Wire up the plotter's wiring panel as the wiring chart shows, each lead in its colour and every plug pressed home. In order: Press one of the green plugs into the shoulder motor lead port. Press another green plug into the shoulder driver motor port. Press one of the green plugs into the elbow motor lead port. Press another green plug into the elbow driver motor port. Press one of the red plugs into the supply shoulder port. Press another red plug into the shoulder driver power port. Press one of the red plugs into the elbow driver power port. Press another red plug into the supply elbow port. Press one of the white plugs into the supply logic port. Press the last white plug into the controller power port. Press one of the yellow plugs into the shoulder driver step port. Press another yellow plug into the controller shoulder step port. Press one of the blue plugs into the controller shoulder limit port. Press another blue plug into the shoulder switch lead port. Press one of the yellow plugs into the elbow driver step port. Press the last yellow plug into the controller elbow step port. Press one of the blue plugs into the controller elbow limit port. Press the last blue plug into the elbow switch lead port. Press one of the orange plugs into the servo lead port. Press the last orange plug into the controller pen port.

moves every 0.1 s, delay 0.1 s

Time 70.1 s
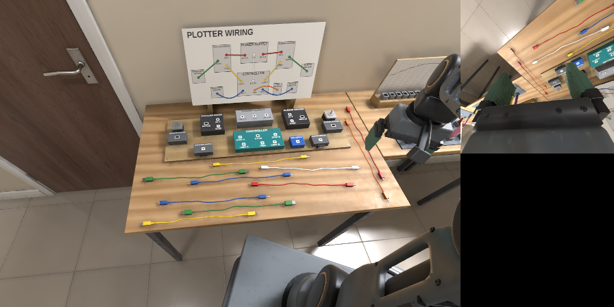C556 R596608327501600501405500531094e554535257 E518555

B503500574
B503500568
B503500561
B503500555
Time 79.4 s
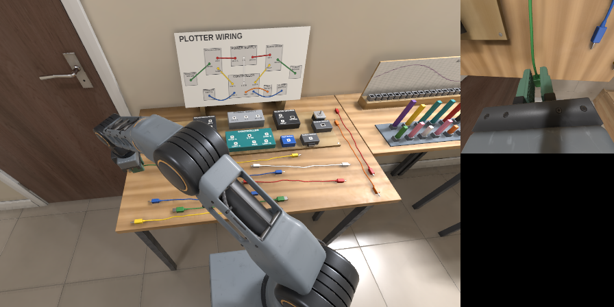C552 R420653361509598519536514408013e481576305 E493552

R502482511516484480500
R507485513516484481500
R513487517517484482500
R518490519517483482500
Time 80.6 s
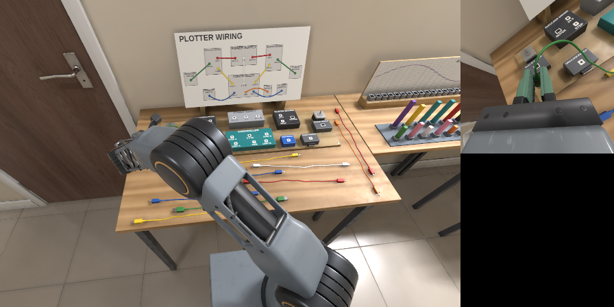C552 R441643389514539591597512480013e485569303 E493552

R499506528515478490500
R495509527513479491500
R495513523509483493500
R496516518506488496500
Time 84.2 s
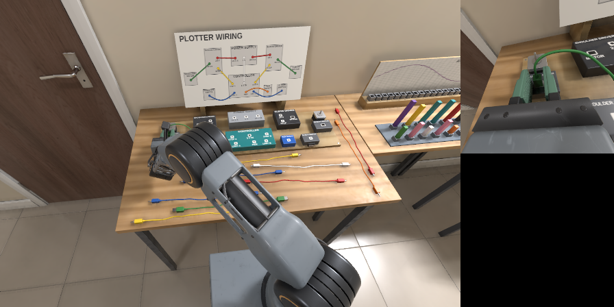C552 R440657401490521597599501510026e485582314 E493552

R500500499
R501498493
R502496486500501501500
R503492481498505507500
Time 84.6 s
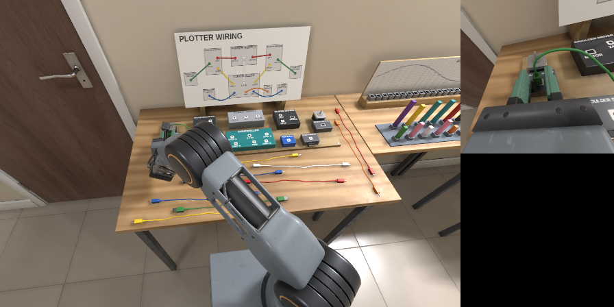C552 R440656397491521597600503509026e484580313 E493552

R503491479496511515500
R504490482495517525500
R504492486494522531500
R504493490495525534500
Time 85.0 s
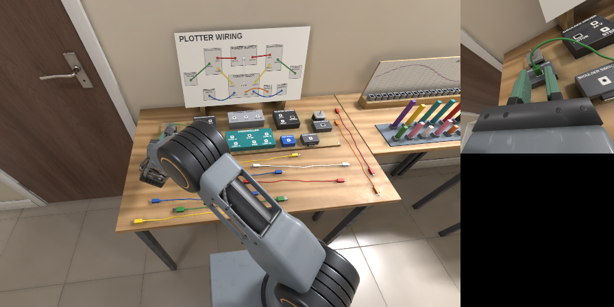C552 R442653391504527596593534487026e483575307 E493552

R503492491496526534500
R503492492498526533500
R503493493499527533500
R503494494500528533500
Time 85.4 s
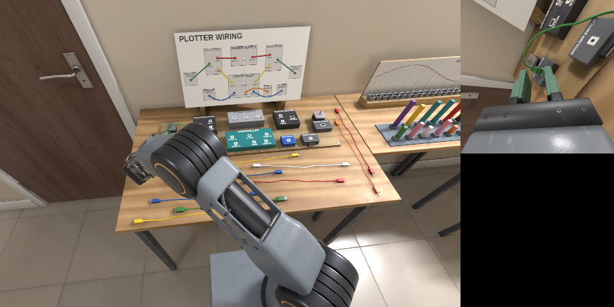C552 R443650387524537590554571456026e482574304 E493552

R504494495502528532500
R506494494503528531500
R507495494504529530500
R508495495505530529500
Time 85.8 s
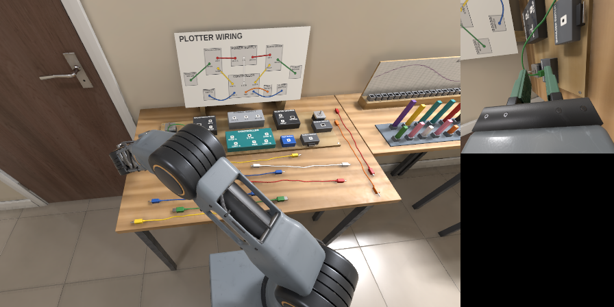C552 R445647384539549578495586449026e482574304 E493552

R510497495505531529500
R512498495506532528500
R513498495507532527500
R513499495508533526500
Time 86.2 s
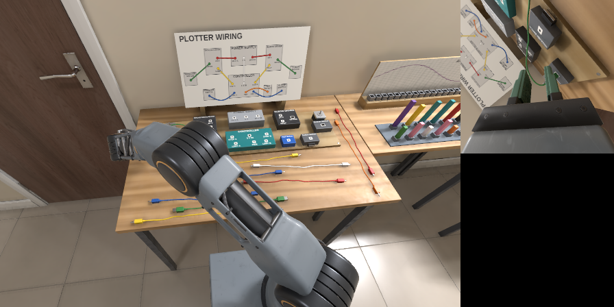C552 R450646382549562562440575472026e484573305 E493552

R514499494508534525500
R516500494508535523500
R517501494508535522500
R519501495509536522500
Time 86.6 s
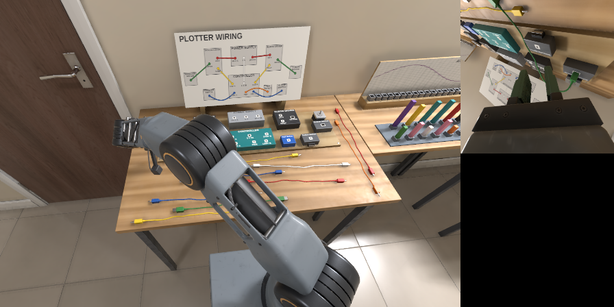C552 R457646379552575542414546524026e487571307 E493552

R520501495509536521500
R522503495508537519500
R523503495508537518500
R525504494508538517500
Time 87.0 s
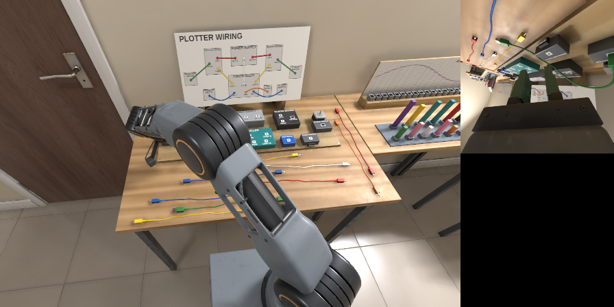C552 R465647377548584527428520567026e493566309 E493552

R525504494507539516500
R525505495507540515500
R525506496506540514500
R524506495506540513500
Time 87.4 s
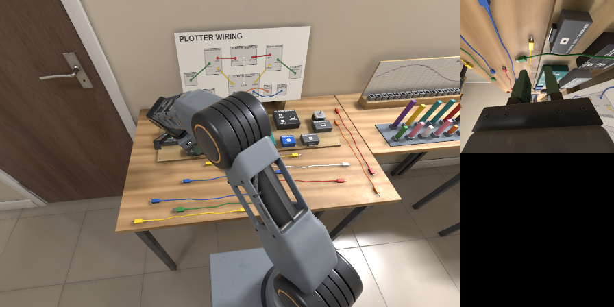C552 R477650375537593508483498599026e501562311 E493552

R522507495505540512500
R521508496504541512500
R520510497503541511500
R518512496502540510500
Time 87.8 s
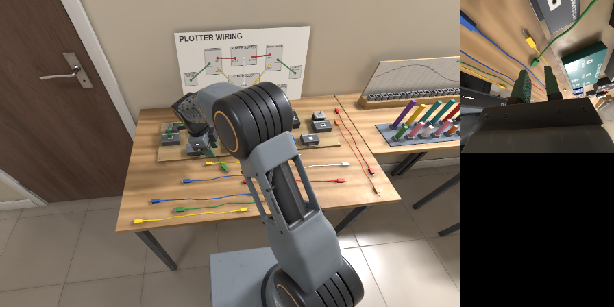C552 R485653373523597497536494593026e509559313 E493552

R515513496501538509500
R513514498501532507500
R510516499500523505500
R506516499500512502500
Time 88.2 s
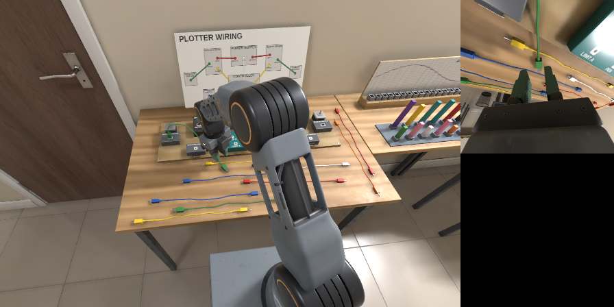C552 R491659372509599490575499566026e514559315 E493552

R503513499500504501500
R502508499
hold
R500500500
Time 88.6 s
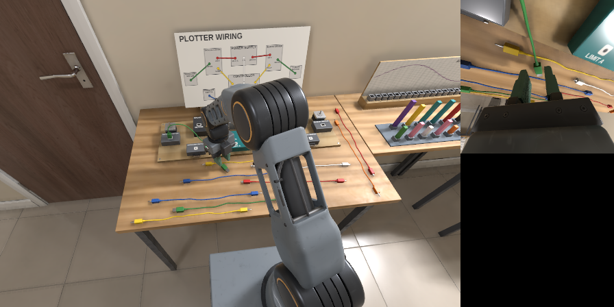C552 R492663372508599490577500564026e514560317 E493552

hold
R500501500500500500497
R500506500
R501512500
R501516500
R501517500
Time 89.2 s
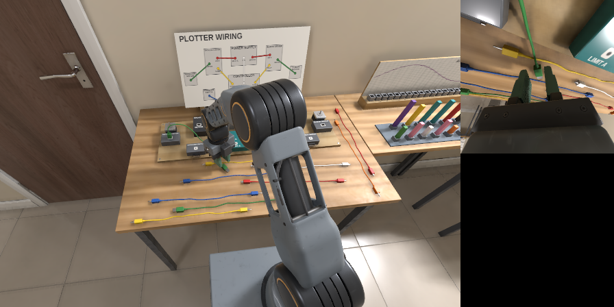C552 R492667372508599490577500564023e513562318 E493552

R500514500
R500509500
hold
R500501500
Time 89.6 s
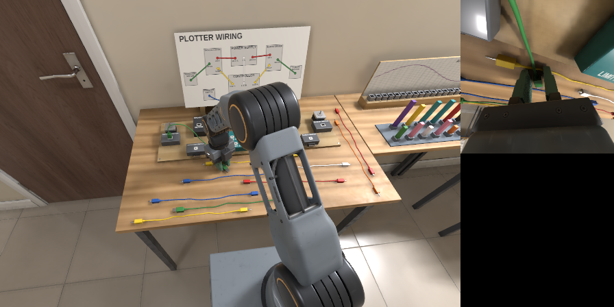C552 R492671372508599490577500564023e512564320 E493552

R500501500500500499476
hold
hold
hold
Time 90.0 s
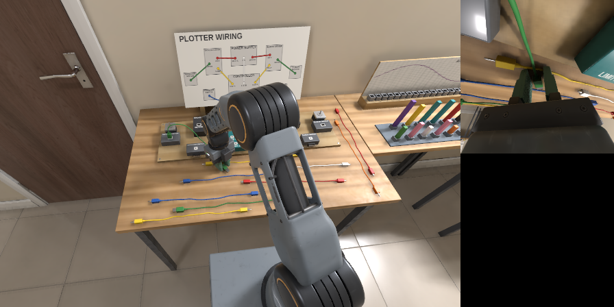C552 R492672372509599490577499564015e512564320 E493552

hold
hold
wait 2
R499494500
R497486502501500501500
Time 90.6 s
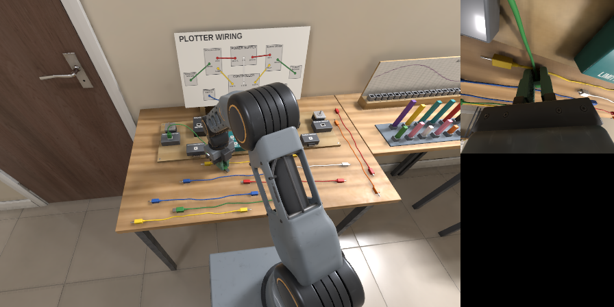C552 R492671372509599490577499564013e512564320 E493552

R492474507506501505500
R488466511512503510500
R483465517519504514500
R479470522523505517500
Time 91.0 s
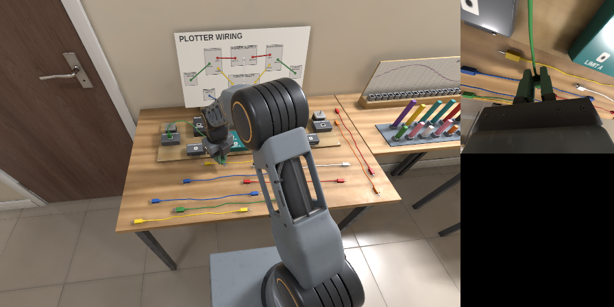C552 R488660376499600502579499561013e515555313 E493552

R475478526524507517500
R474484528524508517500
R474489529524508516500
R476492530525509516500
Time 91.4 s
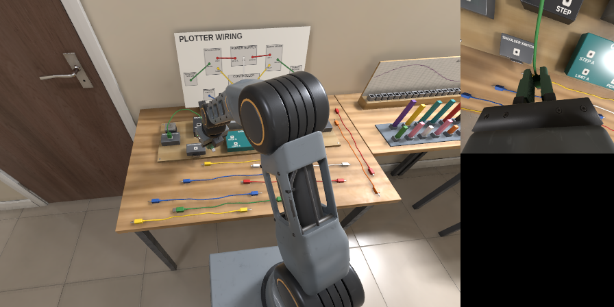C552 R476650388476587542586499551013e516552308 E493552

R479494532525511514500
R483494533526512512500
R486493534527513511500
R490493534527514510500
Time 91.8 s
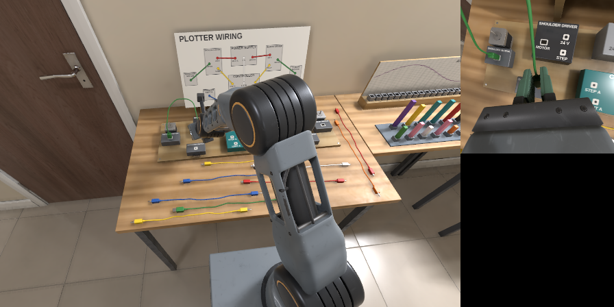C552 R469648400471564571592500538013e511557312 E493552

R494495534526515508500
R497499531525515506500
R498504524521512504500
R499508518516510503500
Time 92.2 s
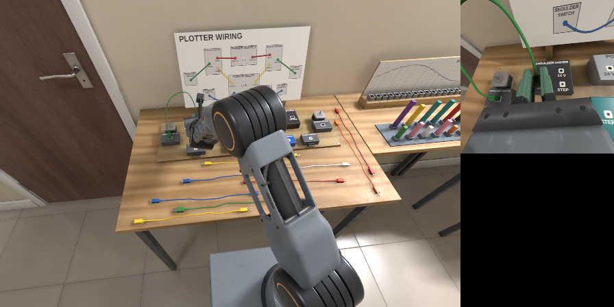C552 R467646414483531594598500518013e504568319 E493552

R500511511509506502500
R500512505
R500508502
hold
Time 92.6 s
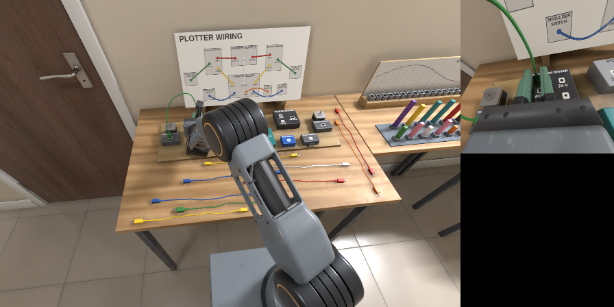C552 R467650418489520597599500511013e501575323 E493552

R500500500
hold
hold
R500502500
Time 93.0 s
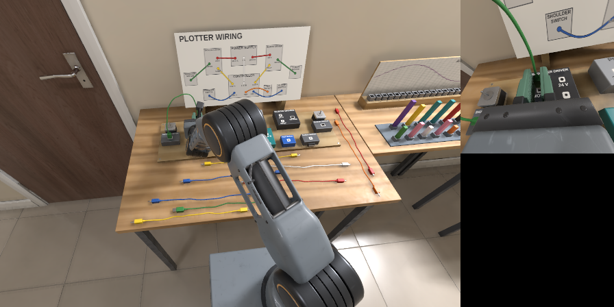C552 R467650418489520597599500511013e501575323 E493552

R500504500
R500505500
R500505500
R500505500
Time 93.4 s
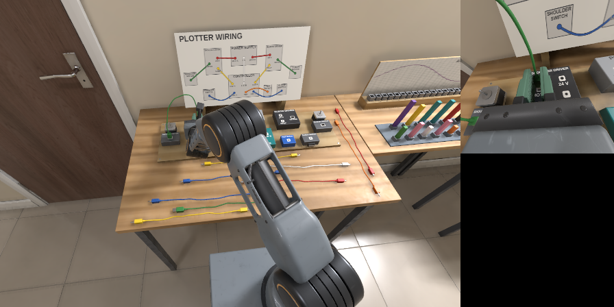C552 R467652418489520597599500511013e500576323 E493552

R500506500
R500506500
R500507500
R500508500
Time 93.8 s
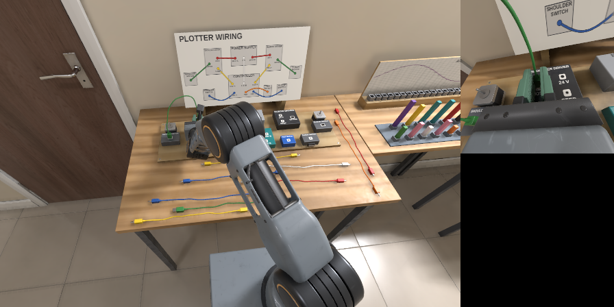C552 R467654418489520597599500511013e500578324 E493552

R500508500498500500500
R500510500
R500512500497500499500
R500514500
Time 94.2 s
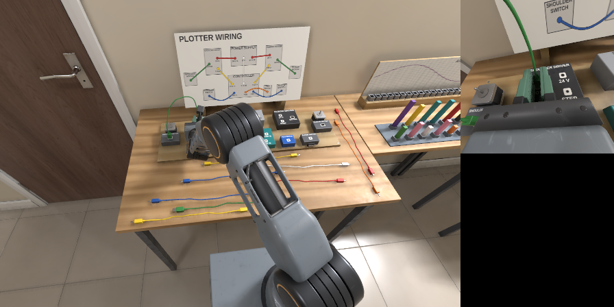C552 R467655418489520597599501511013e499579325 E493552

R500512500497500499500
R500512500
hold
hold
R501506500498500500500
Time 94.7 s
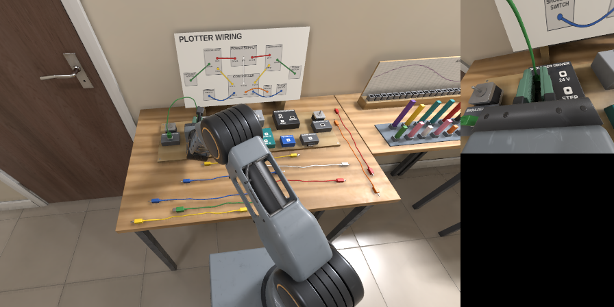C552 R467656419490520597599500510013e499579325 E493552

R501502500499500500513
R501501500500500500500
hold
hold
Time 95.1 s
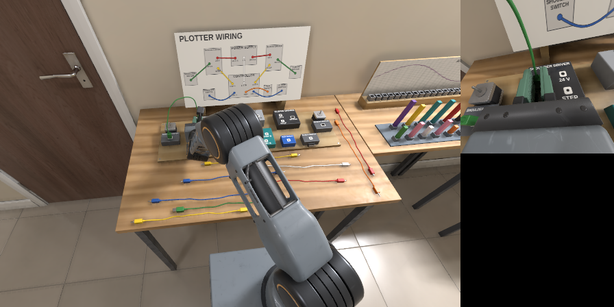C552 R467655418490520598599500511013e500579324 E493552

hold
hold
R500499499
R500497493
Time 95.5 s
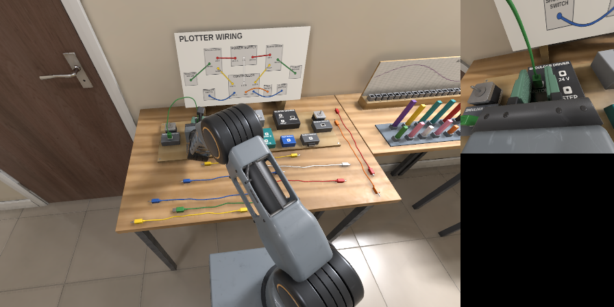C552 R467656418490520597599500510026e500579324 E493552

R501494484
R503486473498498498500
R504479466496495495500
R505477468492486485500
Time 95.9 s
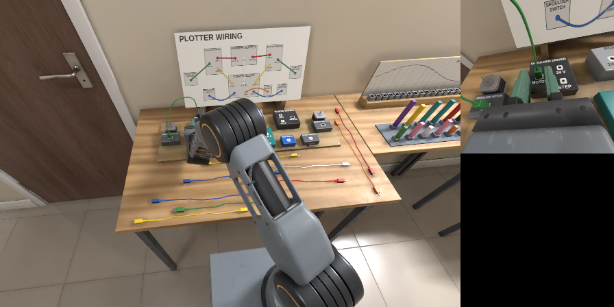C552 R468650408487523596599497514026e501569318 E493552

R508480472487477475500
R519486471483474470500
R531493464483474468500
R543501455483476468500
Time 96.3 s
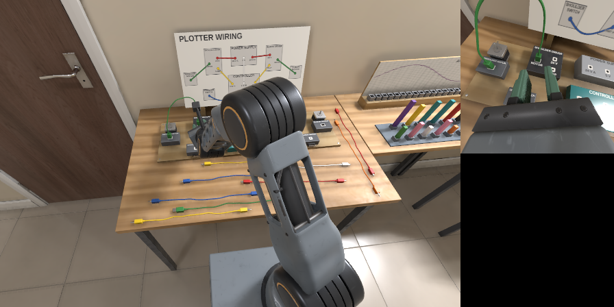C552 R478644392471555578576464554026e514552307 E493552

R551506449483478469500
R555508446483480471500
R557510446483483473500
R558510448483486476500
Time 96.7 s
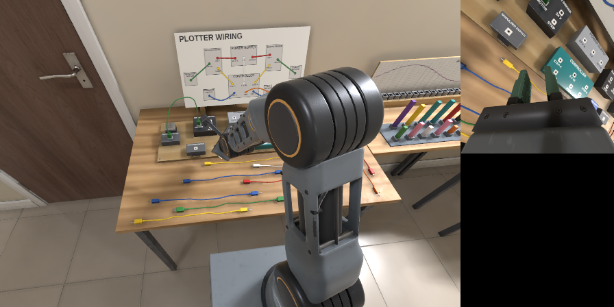C552 R498647372479579557544456578026e526542293 E493552

R557510451483487478500
R557510453483487478500
R555511456481486478500
R552514459478484477500
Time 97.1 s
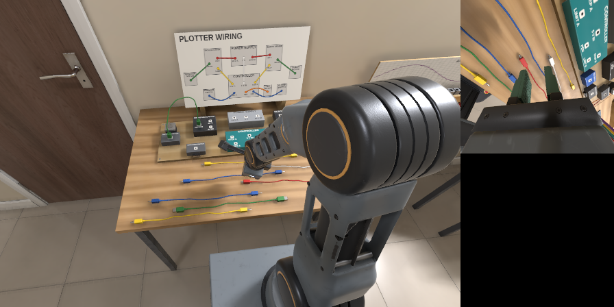C552 R521652352498594533515467593026e533538284 E493552

R549517462476484478500
R539519469479486482500
R527520478483490487500
R515517487490495493500
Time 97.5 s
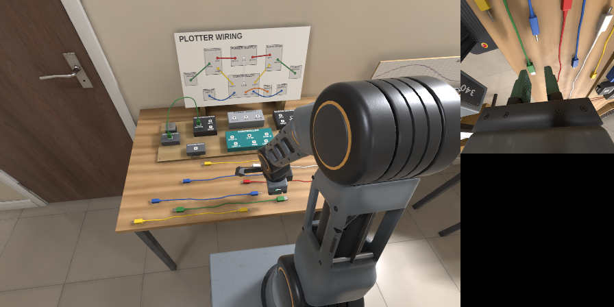C552 R538661338520598504489498599026e534540289 E493552

R507513494
R502508498
hold
hold
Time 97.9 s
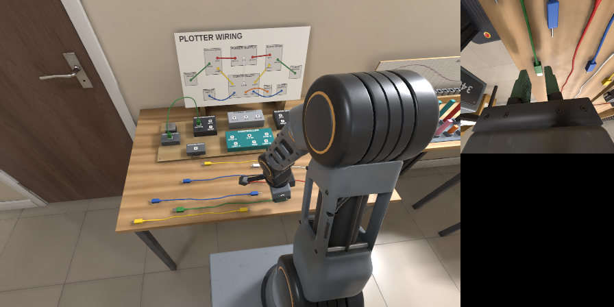C552 R539664337520598503489499599026e533541293 E493552

hold
R501506500500499500497
R501512501
R501516501
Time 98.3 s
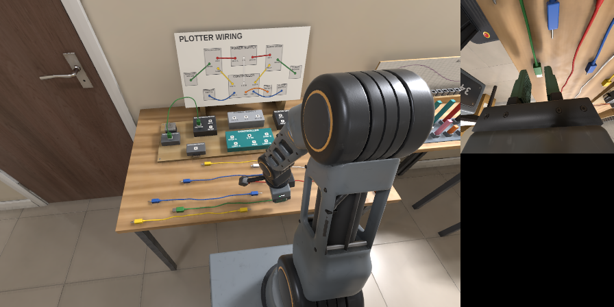C552 R539666337520598503488499599026e533542296 E493552

R500517500
R500513500
R500508500
R500503500
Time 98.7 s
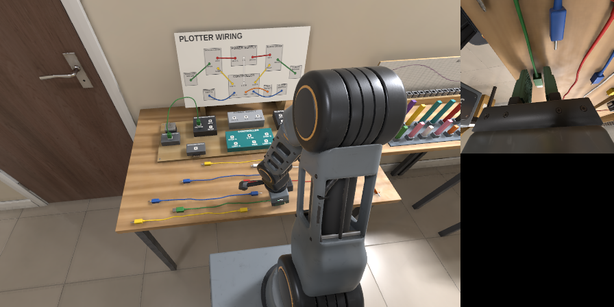C552 R539672337520598503488499599023e532545302 E493552

hold
hold
R500500500500500500476
hold
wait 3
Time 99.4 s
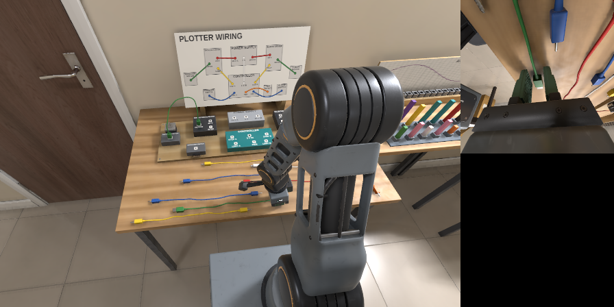C552 R539672337520598503488499599016e532545302 E493552

hold
hold
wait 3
R503494501
R507488502500502500500
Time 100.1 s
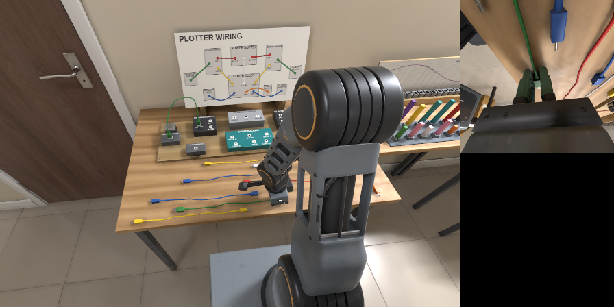C552 R539672337520598503488499599013e533545301 E493552

R518483504502508501500
R530481507504516502500
R543481510505523504500
R551483512505527504500
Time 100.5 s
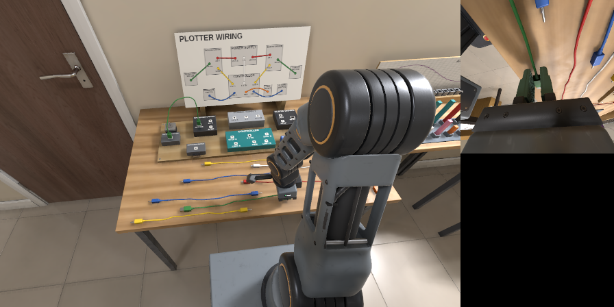C552 R549664340518598504505495600013e539541295 E493552

R558484514506529504500
R560486514506529504500
R562489515507527504500
R563490516507524503500
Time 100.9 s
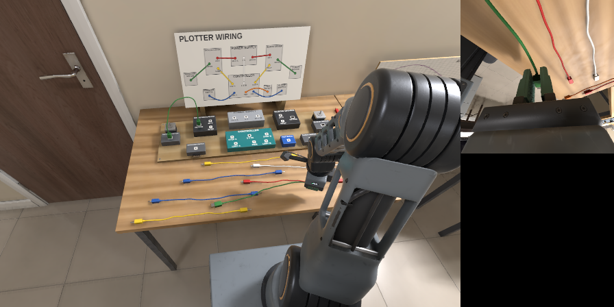C552 R574658345513599506545489588013e549542293 E493552

R564491516508522503500
R563492516509520502500
R563492517509518502500
R563492519510517502500
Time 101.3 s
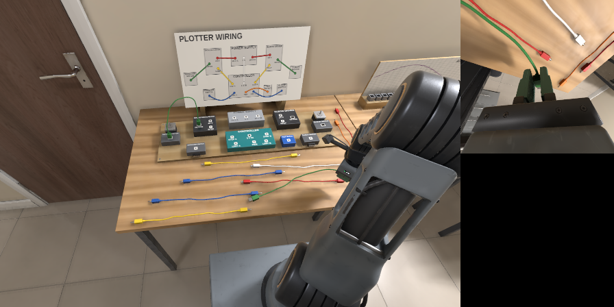C552 R604653352511598515573481566013e561546296 E493552

R562492521512516503500
R561492524513514503500
R558490530517513505500
R550489537520511508500
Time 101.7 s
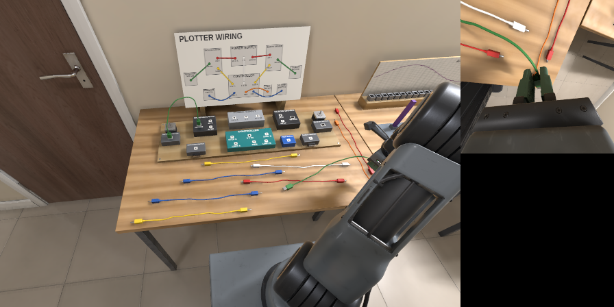C552 R627650360511595529585476547013e573554299 E493552

R527489543523507511500
R499491548525503514500
R470493546523500516500
R450495541520497516500
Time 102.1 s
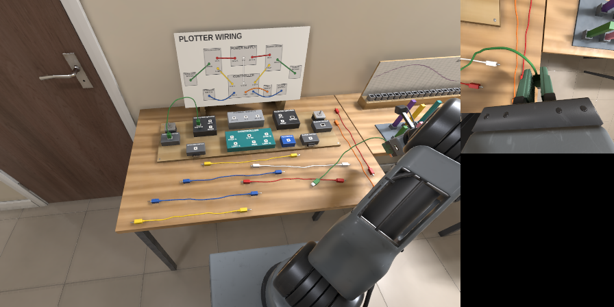C552 R634645378499582558593479532013e580560303 E493552

R441496538518496516500
R439497539518496516500
R442499541520499515500
R447501544523503515500
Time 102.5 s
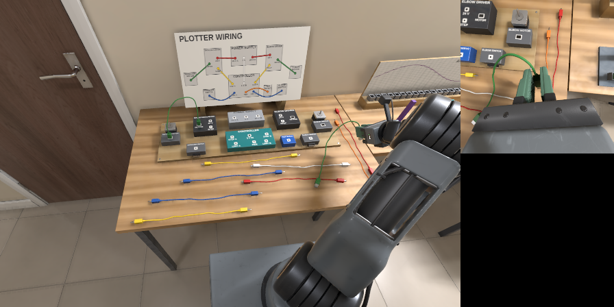C552 R611644395479561577594492532013e575561308 E493552

R461504544525508513500
R478509542524512510500
R491514534518512506500
R495518526512510503500
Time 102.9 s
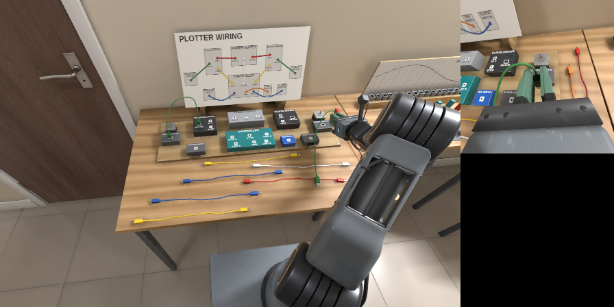C552 R598646414484526595599499516013e573571319 E493552

R497517515506506501500
R497515507
R498508502
R498503501
